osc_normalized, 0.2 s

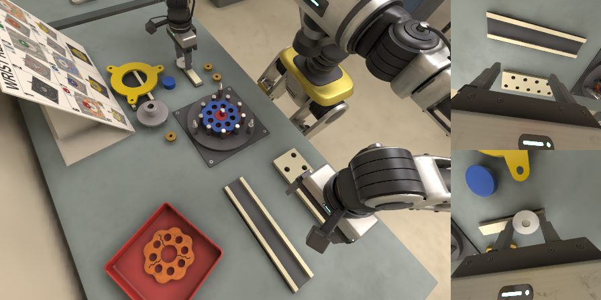R 357 -207 28, 0 0 -100, 12 -99 0, 53. L 324 401 132, 0 0 -100, 11 -99 0, 99. Base. Camera 547 384 566, -27 -37 -89, -89 45 8

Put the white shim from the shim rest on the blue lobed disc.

[0.001, 0.001, 0.136, 0.000, 0.000, 0.000, 0.22, 0.000, 0.000, 0.000, 0.000, 0.000, 0.000, -0.81, 0.000, 0.000, 0.000]
